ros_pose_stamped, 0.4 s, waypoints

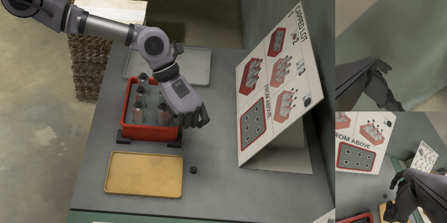R 355 -433 938, 0 1 -100, 78 -62 -1, 17, tips 15 24 108, 23 69 110, 5 44 74, -11 40 66, -27 38 59. L 592 425 1036, 0 0 -100, -100 0 0, 96, tips 15 12 123, 26 -105 124, 5 -106 125, -16 -106 122, -40 -102 103. Base. Camera 345 -1256 1751, -3 73 -69, 100 8 4
right_pose: {position: {x: 0.3547, y: -0.4331, z: 0.9381}, orientation: {x: -0.901, y: -0.434, z: -0.003, w: 0.005}}
right_gripper: {position: 0.0170}
right_thumb: {thumb_x: 0.0154, thumb_y: 0.0243, thumb_z: 0.1083}
right_index: {index_x: 0.0229, index_y: 0.0688, index_z: 0.1099}
right_middle: {middle_x: 0.0050, middle_y: 0.0438, middle_z: 0.0738}
right_ring: {ring_x: -0.0113, ring_y: 0.0403, ring_z: 0.0658}
right_little: {little_x: -0.0271, little_y: 0.0377, little_z: 0.0593}
left_pose: {position: {x: 0.5925, y: 0.4249, z: 1.0357}, orientation: {x: -0.707, y: 0.707, z: 0.000, w: 0.000}}
left_gripper: {position: 0.0960}
left_thumb: {thumb_x: 0.0150, thumb_y: 0.0120, thumb_z: 0.1231}
left_index: {index_x: 0.0259, index_y: -0.1054, index_z: 0.1244}
left_middle: {middle_x: 0.0050, middle_y: -0.1062, middle_z: 0.1253}
left_ring: {ring_x: -0.0161, ring_y: -0.1063, ring_z: 0.1217}
left_little: {little_x: -0.0397, little_y: -0.1020, little_z: 0.1032}
base: {forward: 0.0000, left: 0.0000, turn_left: 0.000}

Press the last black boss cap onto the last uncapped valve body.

right_pose: {position: {x: 0.3732, y: -0.4739, z: 0.9054}, orientation: {x: -0.987, y: -0.158, z: 0.001, w: -0.001}}
right_gripper: {position: 0.0172}
right_thumb: {thumb_x: 0.0153, thumb_y: 0.0239, thumb_z: 0.1083}
right_index: {index_x: 0.0227, index_y: 0.0687, index_z: 0.1099}
right_middle: {middle_x: 0.0050, middle_y: 0.0438, middle_z: 0.0739}
right_ring: {ring_x: -0.0114, ring_y: 0.0403, ring_z: 0.0659}
right_little: {little_x: -0.0271, little_y: 0.0377, little_z: 0.0594}
left_pose: {position: {x: 0.5924, y: 0.4248, z: 1.0356}, orientation: {x: -0.707, y: 0.707, z: 0.000, w: 0.000}}
base: {forward: 0.0000, left: -0.0001, turn_left: 0.000}
